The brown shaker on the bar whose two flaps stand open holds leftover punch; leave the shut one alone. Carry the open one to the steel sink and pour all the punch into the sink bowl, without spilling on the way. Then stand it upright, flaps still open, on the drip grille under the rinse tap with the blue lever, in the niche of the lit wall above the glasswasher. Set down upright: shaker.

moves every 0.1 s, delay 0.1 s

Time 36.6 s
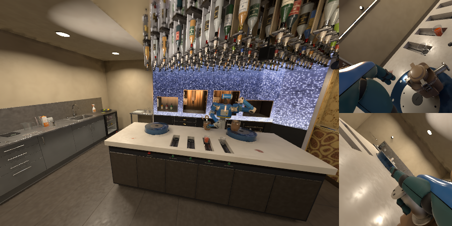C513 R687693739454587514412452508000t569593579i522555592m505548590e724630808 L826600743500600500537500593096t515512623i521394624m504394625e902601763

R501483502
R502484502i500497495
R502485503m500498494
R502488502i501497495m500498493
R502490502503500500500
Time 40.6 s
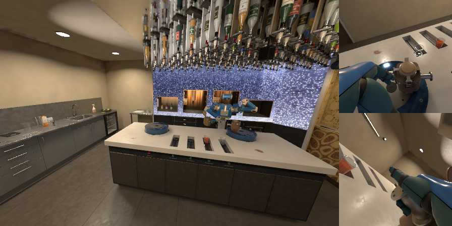C513 R703671742447582481429444456000t570593579i522551591m505545588e701609824 L828604747453582532510469595096t515512623i521394624m504394625e922601777

R528491510502480500500e491489512 L506504507513489513500e512513511
R526491509502480500500e492489512 L505505507513490513500e514514513
R526491509502480501500e493489512 L505505506513490513500e515512515
R526491509502480501500e493490512 L505505507512490513500e514510517
R527492509501480501500e494491512 L505505507513489513500e514512516
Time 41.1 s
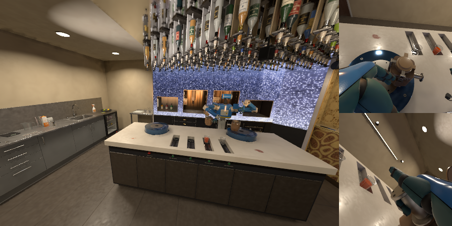C513 R716669746457583464449445435000t570593579i522551591m505545588e696604832 L829606750430561537502450586096t515512623i521394624m504394625e930607785

R527491509501480501500e494490512 L505505508513489513500
R526492510501480501500e495490512 L505505508513489513500
R526491509501480501500e494492514 L505506508513490513500
R526492509501480501500e495492513 L504506508513490513500
R526491508501480501500e496491512 L504505508513490513500
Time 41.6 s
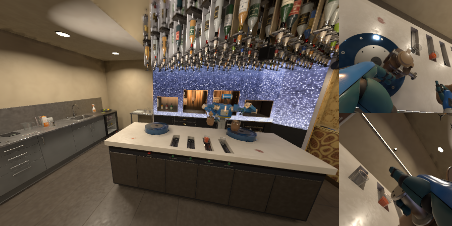C513 R730667749472583451473444421000t570593579i522551591m505545588e692600839 L830609753412534533501432573096t515512623i521394624m504394625e936617793

R525491508501479501500e497491512 L504505508513489513500
R525491508501479501500e497494513 L504506509513490513500
R525491509500480502500e498493510 L503505509513490512500
R525492509500480502500e499495509 L503506509513490512500
R525491508500480501500e498495508 L503505509512489513500e506520520
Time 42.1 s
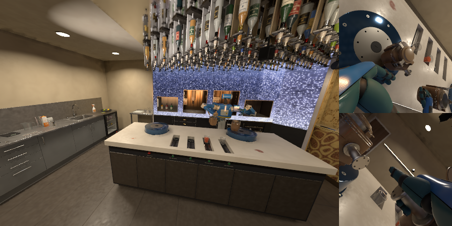C513 R743664752492583444502444417000t570593579i522551591m505545588e690597846 L831611755402507521506418557096t515512623i521394624m504394625e938631801

R525491508500479501500e498497507 L503506509512489513500e507520522
R525490507499480502500e499496505 L502504509512490513500e504518521
R522492507499482502500e500497503 L502504509512491512500
R519493506499484502500e501498501 L502504508510492510500
R513494505500488502500e501499501 L501503506507495507500
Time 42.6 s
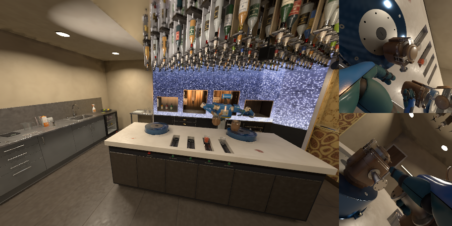C513 R755662755511582444528444422000t570593579i522551591m505545588e689596850 L832613758401484503516410541096t515512623i521394624m504394625e940640812

R508495504500493502500e502500499 L501500504504497504500
Re502498498 L501499503
R501496502498499503500e502498497
R500496502497500503500e502499497
R501496503497500503500e502499497
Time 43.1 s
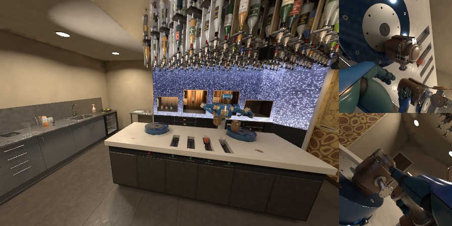C513 R758662755514582444533443425000t570593579i522551591m505545588e689597850 L832614758402480499518409538096t515512623i521394624m504394625e940642813

R500496503498500503500e501499499
R500496502498500504500e501498498
Re501498498
hold
hold
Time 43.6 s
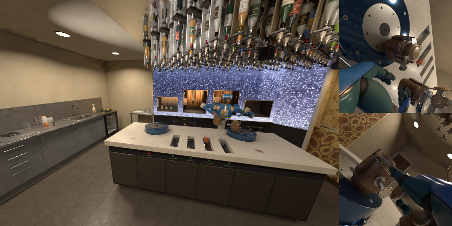C513 R758662755513581443533442425000t570593579i522551591m505545588e689597850 L832614758402480499518409538096t515512623i521394624m504394625e940642813

hold
L500498503
L501497504
R500497502 L501496505
hold
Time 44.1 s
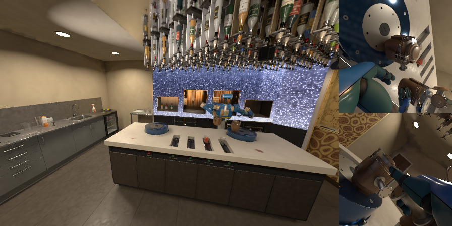C513 R758662755513581443533442425000t570593579i522551591m505545588e689597850 L832613759402480499518409538096t515512623i521394624m504394625e940642814

L501498503
hold
hold
B500498498
B502491489
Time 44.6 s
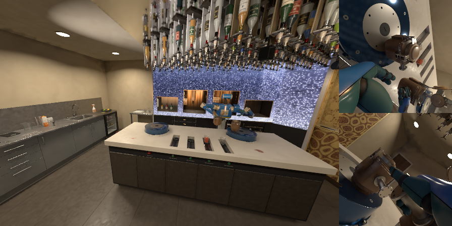C513 R757662755513581443533443425000t570593579i522551591m505545588e688597850 L832613759402480500518409538096t515512623i521394624m504394625e940642813

B504480476
B505468462
B506458450
B507448439
B508442432
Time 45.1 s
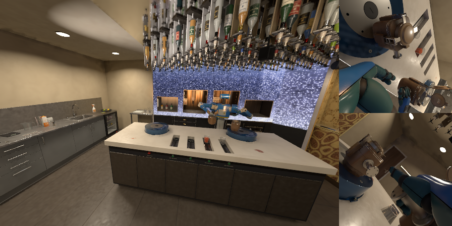C513 R724662770504582442522443421000t570593579i522551591m505545588e669597876 L799614762403480514524409535096t515512623i521394624m504394625e912641800

R496496506498500502500 B508437426
B508435422
B507435422
B507437424
B507441429
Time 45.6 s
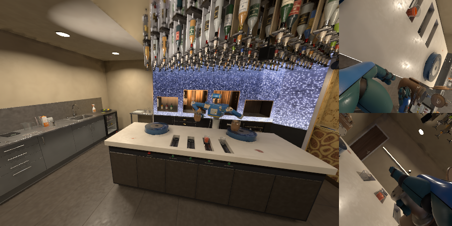C513 R666662813489581443500442418000t570593579i522551591m505545588e643597929 L736613786410481540532409527096t515512623i521394624m504394625e857642791

B507449438
B506457448
B505467460
B504478473
Rm500498493 B502489486
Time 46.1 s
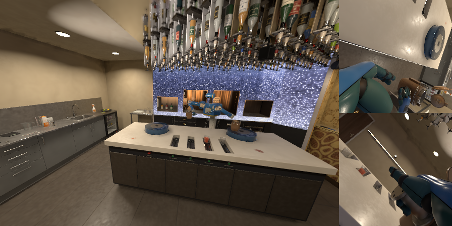C513 R636662848479581445485442420000t570593579i522551591m505544588e635597963 L700613810419481555536409522096t515512623i521394624m504394625e822643792

B504497492
B511500487
Ri500497494 B521499476
B530497464
B538495453
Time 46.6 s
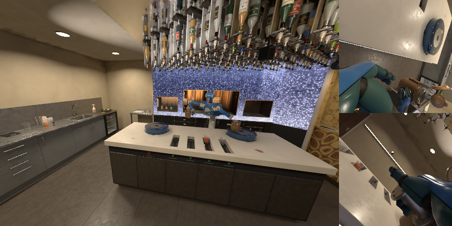C513 R629661851474581447481442421000t570593579i522551591m505544588e632597969 L690613808423479560538410518096t515512623i521394624m504394625e806642784

B547494443
B553493435
B558493429
B562493423
B565492420
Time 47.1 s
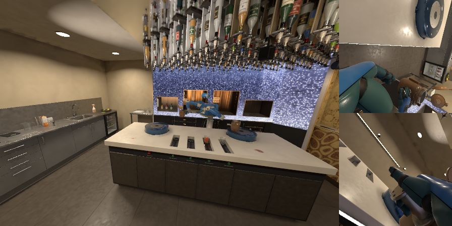C513 R591662875463581455462442428000t570593579i522551591m505544588e624597988 L640613818440480577541409509096t515512623i521394624m504394625e749642766

B566491419
B565491420
B564492421
B561492424
B556492431
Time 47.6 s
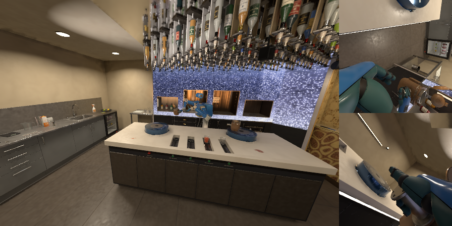C513 R556662912452581467442442442000t570593579i522551591m505544588e621597999 L586614843464480591542409497096t515512623i521394624m504394625e677642762

B550493438
B544495445
B536497455
B527498466
B517498478
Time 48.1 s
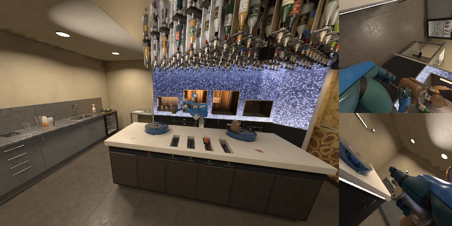C513 R540662941446581476433442454000t570593579i522551591m505544588e622597999 L558614868482480596541409489096t515512623i521394624m504394625e632642771

B508499491
B505500498
B507500500
B513500501
B520500501
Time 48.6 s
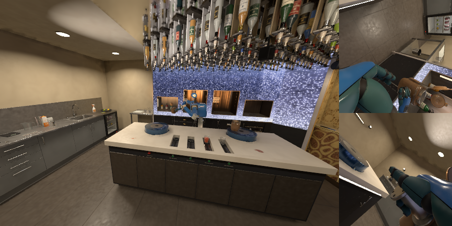C513 R538661943445581478433442455000t570593579i522551591m505544588e620597999 L555613870483480597541410488096t515512623i521394624m504394625e625642773

B527500500
B533500500
B538500501
B544500501
B549500500
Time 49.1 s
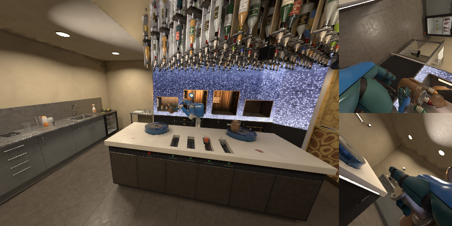C513 R519662947446581478432442455000t570593579i522551591m505544588e602597999 L536613874483480597541409489096t515512623i521394624m504394625e608642777

B553500500
B558500500
B562500500
B566500500
B568500500
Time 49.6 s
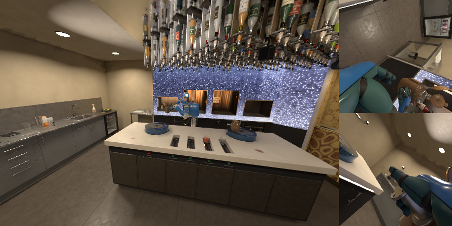C513 R489662954446581478432442455000t570593579i522551591m505544588e571597999 L505613880483480597541409489096t515512623i521394624m504394625e577642783

B571500500
B574500501
B575500501
B576500500
B577500500
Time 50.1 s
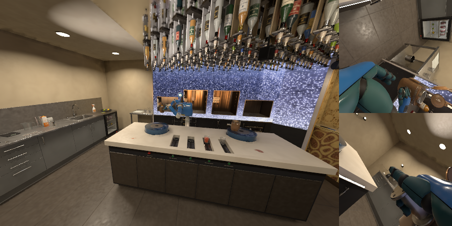C513 R451662961446581478432442454000t570593579i522551591m505544588e534597999 L468613888483480597541409489096t515512623i521394624m504394625e540642791

B577500500
B577500500
B574500500
B573500500
B572500501
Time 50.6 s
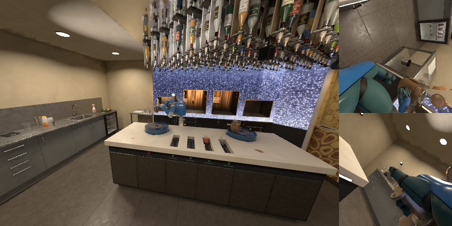C513 R412662970446581477432442454000t570593579i522551591m505544588e495597999 L429613897483480597541409489096t515512623i521394624m504394625e501642799

B569500501
B565500500
B562500500
B559500500
B554500500
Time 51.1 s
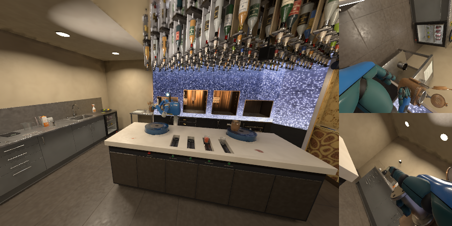C513 R379662976446581477433442454000t570593579i522551591m505544588e462597999 L396613903483480597541409489096t515512623i521394624m504394625e468642806

B548500500
B543500500
B538500500
B532500500
B526500500
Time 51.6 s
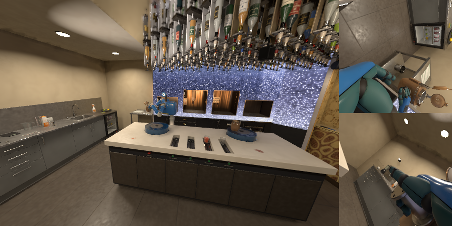C513 R358662981446581477432442454000t570593579i522551591m505544588e441597999 L374614908483480597540409489096t515512623i521394624m504394625e447642811

B520500500
B514500500
B508500500
B504500500
B505500500
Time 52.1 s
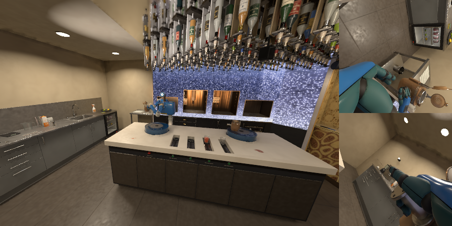C513 R351662982446581477432442454000t570593579i522551591m505544588e434597999 L368613909483480597541409489096t515512623i521394624m504394625e441642812

B511500501
B518500501
B525500500
B531500500
B537500500
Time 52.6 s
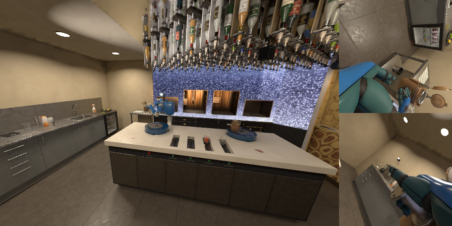C513 R342662984446581477433442454000t570593579i522551591m505544588e423597999 L358613911483480596541409489096t515512623i521394624m504394625e430642814

B543500501
B548500501
B553500501
B558500500
B563501501
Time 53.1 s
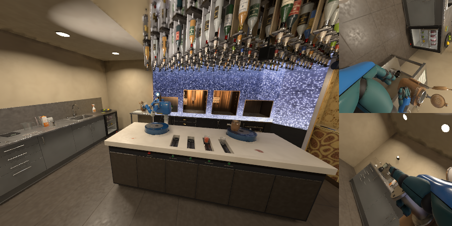C513 R317661989446581477433442454000t570593579i522551591m505544588e398597999 L334613916482480596541409489096t515512623i521394624m504394625e406642819

B566501501
B569500501
B571499501
B574500501
B575500501
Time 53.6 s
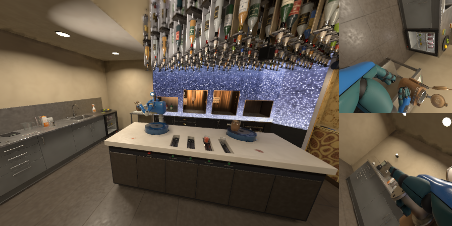C513 R280662996446581477433442454000t570593579i522551591m505544588e362597999 L298613923482480596541409489096t515512623i521394624m504394625e371642826

B576500501
B576500501
B575500500
B575500500
B574500501
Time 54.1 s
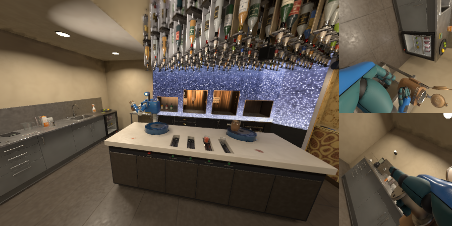C513 R241662999446581477433442454000t570593579i522551591m505544588e323597999 L258614930482480596541409489096t515512623i521394624m504394625e332642834

B574500501
B571500501
B568500501
B564500501
B559500501
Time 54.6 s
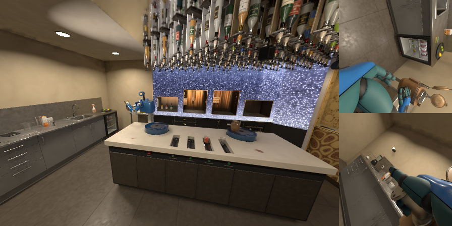C513 R205662999446581477433442453000t570593579i522551591m505544588e287597999 L222614937481480596540409489096t515512623i521394624m504394625e297642841

B556500501
B550500500
B546500500
B540500501
B534500501
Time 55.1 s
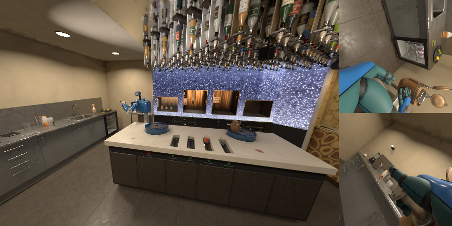C513 R180662999446581477433442453000t570593579i522551591m505544588e261597999 L197614942481480596541409489096t515512623i521394624m504394625e272642846

B528500500
B522500500
B516500500
B509500500
hold
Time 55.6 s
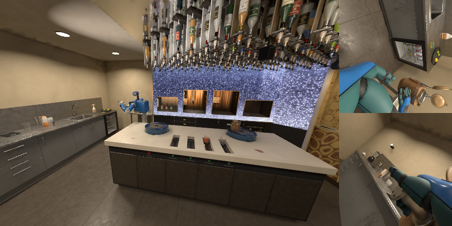C513 R169662999446581476433442453000t570593579i522551591m505544588e251597999 L187614944481480596541409489096t515512623i521394624m504394625e262642848

hold
hold
hold
hold
hold
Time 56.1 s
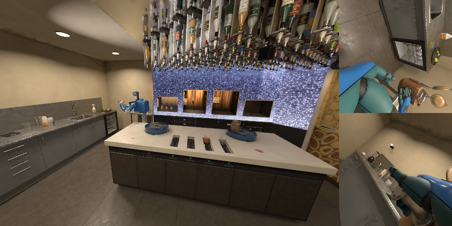C513 R170662999446581477433442453000t570593579i522551591m505544588e251597999 L188613943481480596541409489096t515512623i521394624m504394625e261642848

B501500500
R503496500 B504500501
B509500503
B515501504
B521501505
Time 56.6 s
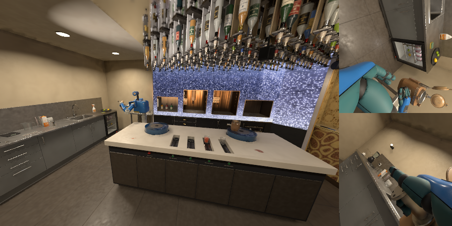C513 R167661999446581476434442453000t570593579i522551591m505544588e246597999 L185613943481480596541409490096t515512623i521394624m504394625e259642848

B526502507
B531502509
B537502510
B542502512
B547502513
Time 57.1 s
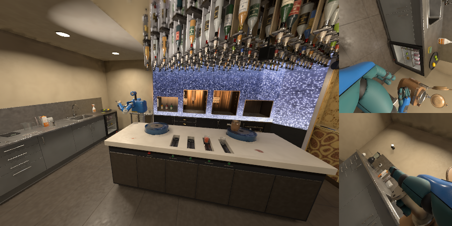C513 R148662999447581474435442451000t570593579i522551591m505544588e225597999 L169613942477480595541409491096t515512623i521394624m504394625e246642849

B551503514
B554503515
B559504517
B563504518
B566504518
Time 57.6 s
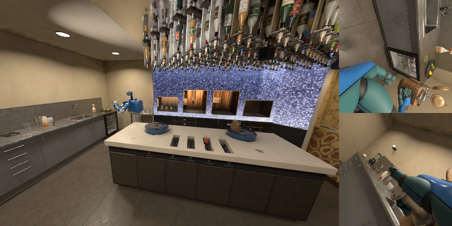C513 R117662999448581471438442447000t570593579i522551591m505544588e189597999 L142613938472480594542409494096t515512623i521394624m504394625e224642849

B569504519
B572504520
B574505520
B575505521
B576505521
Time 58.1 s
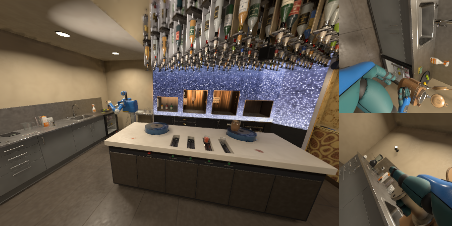C513 R077662999451581468442442443000t570593579i522551591m505544588e142597999 L107613931465480592542409497096t515512623i521394624m504394625e196642848

B576505521
B576505521
B578505522
B576505522
B577505521
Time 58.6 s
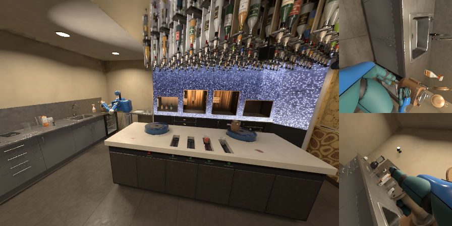C513 R036662986454581464447442438000t570593579i522551591m505544588e093597999 L071613920458480589542409500096t515512623i521394624m504394625e166642845

B574505520
B573505520
B572505521
B569504520
B565504518
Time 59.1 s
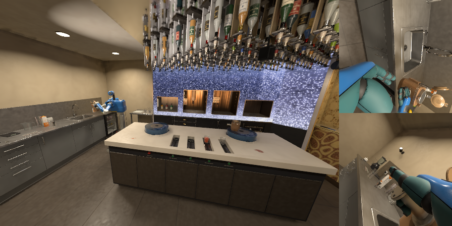C513 R000662970456581461451442435000t570593579i522551591m505544588e047597999 L037613907452480585542409503096t515512623i521394624m504394625e138642839

B562503517
B560503516
B556503515
B552504515
B547503514
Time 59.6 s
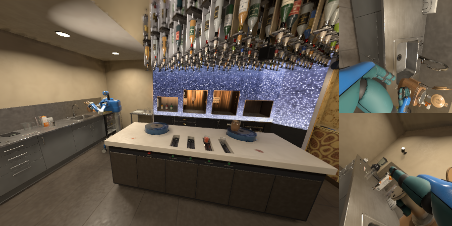C513 R000662956459581458455442432000t570593579i522551591m505544588e012597999 L011613895447480582542409505096t515512623i521394624m504394625e116642834

B542502512
B537502510
B532502509
B527502508
B521501506
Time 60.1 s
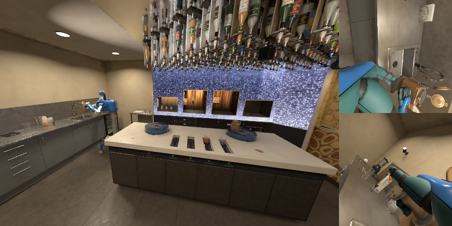C513 R000662946461581457458442430000t570593579i522551591m505544588e000597999 L000614887444480580541409507096t515512623i521394624m504394625e103642829

B516501504
B510500503
hold
hold
hold
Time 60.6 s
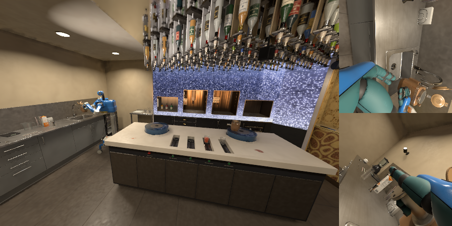C513 R000662943461581456459442430000t570593579i522551591m505544588e000597999 L000613884443480580541409507096t515512623i521394624m504394625e100642828

R503498501501499502500
R501501500500497501500
R500507498498494500500
R500511497496491500500
R502517495494488499500
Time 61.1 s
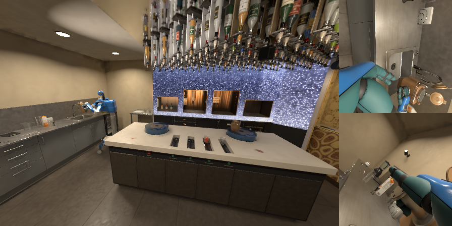C513 R000665942466580450463440429000t570593579i522551591m505544587e000603999 L000613885443480580541409507096t515512623i521394624m504394625e100642828

R504519494493485499500e510560511
R509515489493484499500e515575507
R505511494495489500500e524582507
R496510502499495501500e530578501
R493510505500498501500m500498493e529568494
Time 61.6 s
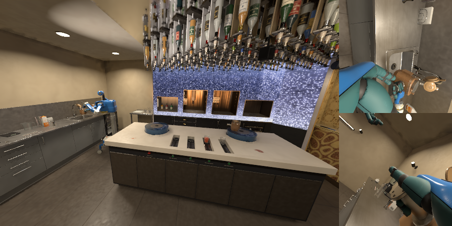C513 R000674938483575436474434430000t571593579i522551591m505543587e000637999 L000613885443480580542409507096t515512623i521394624m504394625e100642828

R494511504500496501500e529566487
R494517503497492499500i500497494e528564476
R498515496491487500500e519552467
R499518494490486498500m500498493e512543463
R498514493489487497500e504530464
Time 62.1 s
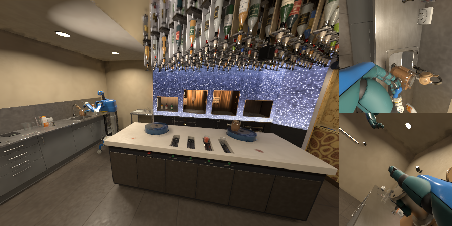C513 R000684937498569428480429433000t571592579i522550590m505543587e006667999 L000613885443480580541409507096t515512623i521394624m504394625e100642828

R496505494488490495500e499519468
R495499495487494493500e497513472
R494492497487497491500e497509477
R494488497487499490500e498508479
R491485498486500490500m500499493e498507480
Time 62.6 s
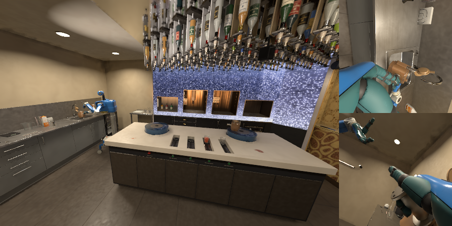C513 R000684934517549414473419448000t572592579i522550590m505542586e007675999 L000613885443480580542409507096t515512623i521394624m504394625e100642828

R491485499486500490500i500497494e497506481
R489486500486500489500e496505481
R488487501486500489500m500499493e496503480
R486488503486500489500m500499493e495502479
R485487505486501490500e494500480
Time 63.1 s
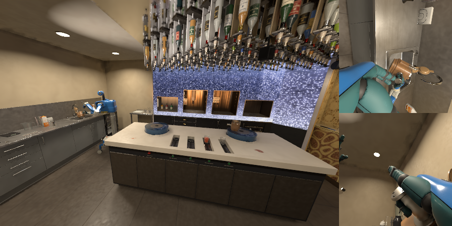C513 R000678933525521406453417469000t572592579i522549590m505541585e006678999 L000613885443480580542409507096t515512623i521394624m504394625e100642828

R483487506487501490500m500499493e492498481
R482486507488500490500e490496482
R482485507489500491500i500498494e489495483
R481484508489500492500i500498494m500499494e488494484
R480483509489500492500e487492485
